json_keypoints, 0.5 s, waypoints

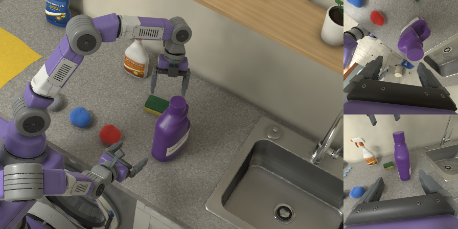R 352 283 233, 7 93 -37, 100 -8 1, 94. L 346 502 344, 13 -31 -94, 85 53 -5, 94. Camera 817 -587 1819, -22 55 -80, 85 51 12
{"right": {"points": [343.3, 171.2, 277.1, 295.2, 286.8, 232.7, 408.9, 278.3, 233.6]}, "left": {"points": [330.0, 538.8, 457.6, 394.1, 532.2, 341.4, 297.3, 472.1, 347.5]}}

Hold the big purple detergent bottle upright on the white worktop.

{"right": {"points": [354.9, 259.9, 223.7, 309.6, 373.6, 172.1, 422.9, 361.6, 172.0]}, "left": {"points": [378.5, 523.8, 441.1, 434.1, 502.2, 322.4, 325.0, 535.4, 320.1]}}
